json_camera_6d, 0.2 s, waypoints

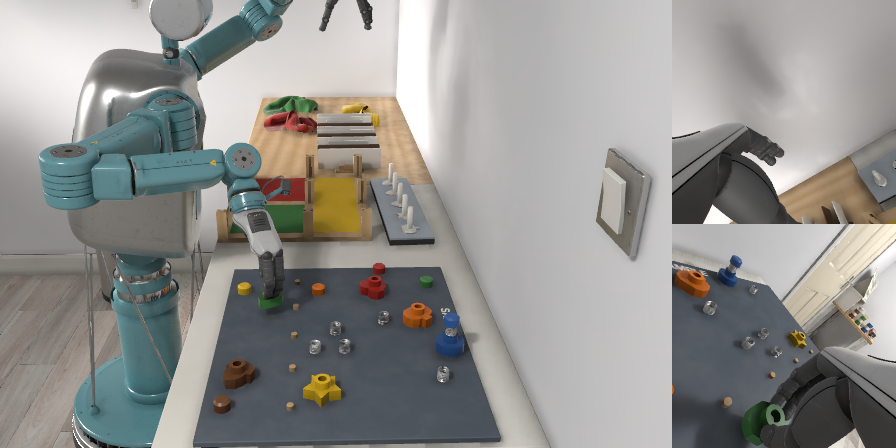R -117 111 1189, 1 93 38, 36 35 -86, 17, tips 15 27 124, 22 60 126, 4 58 125. L 24 -499 1700, 0 91 41, -97 10 -23, 96, tips 15 12 123, 21 -106 124, 4 -106 125. Base. Camera 652, 0 -91 -41
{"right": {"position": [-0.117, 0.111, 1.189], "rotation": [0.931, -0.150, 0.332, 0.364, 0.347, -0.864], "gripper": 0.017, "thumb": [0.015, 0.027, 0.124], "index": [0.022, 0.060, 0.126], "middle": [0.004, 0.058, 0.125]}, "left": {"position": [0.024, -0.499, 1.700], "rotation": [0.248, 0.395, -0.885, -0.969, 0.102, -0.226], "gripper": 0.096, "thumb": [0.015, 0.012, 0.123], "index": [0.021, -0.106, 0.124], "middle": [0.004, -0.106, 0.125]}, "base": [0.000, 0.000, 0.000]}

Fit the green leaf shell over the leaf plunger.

{"right": {"position": [-0.080, 0.053, 1.198], "rotation": [0.894, -0.185, 0.408, 0.447, 0.332, -0.830], "gripper": 0.002, "thumb": [0.016, 0.034, 0.122], "index": [0.021, 0.055, 0.124], "middle": [0.005, 0.057, 0.124]}, "left": {"position": [0.024, -0.499, 1.700], "rotation": [0.248, 0.395, -0.885, -0.969, 0.102, -0.226], "gripper": 0.096, "thumb": [0.015, 0.012, 0.123], "index": [0.021, -0.106, 0.124], "middle": [0.004, -0.106, 0.125]}, "base": [0.000, 0.000, -0.001]}
